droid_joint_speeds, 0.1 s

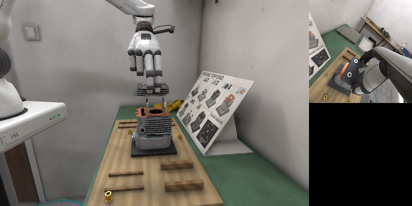R joints -31 19 99 -63 92 91, 570 160 1044, -1 2 -100, 27 -96 -2, 101, tips 21 6 177, 34 128 178, 9 127 178, -14 61 79, -31 59 72. Torso joints 549. Base. Camera 686 -410 1144, -18 94 -28, 98 18 -1

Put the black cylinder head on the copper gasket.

[0.09, 0.01, 0.07, 0.01, -0.18, 0.03, 0.37, 0.000, 0.000, 0.000, 0.000, 0.000, 0.000, 0.000, 0.000, 0.000, 0.000, 0.000, 0.000, 0.000, 0.000, 0.000, 0.001, 0.000, 0.000, 0.00]
